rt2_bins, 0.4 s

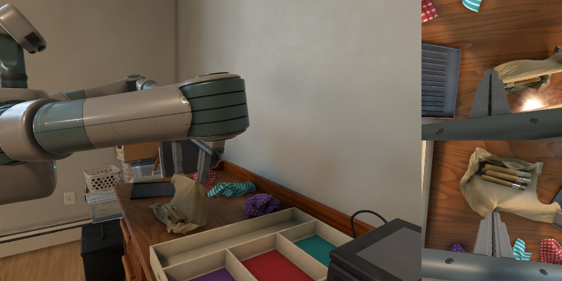R 544 -202 147, -2 19 -98, -3 98 19, 2. L 529 -46 140, 0 -17 -99, 0 -99 17, 2. Base. Camera 158 -876 423, 52 84 -18, 85 -52 2

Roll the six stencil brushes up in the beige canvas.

0 133 122 124 124 128 126 253 134 127 125 129 128 128 253 128 128 128
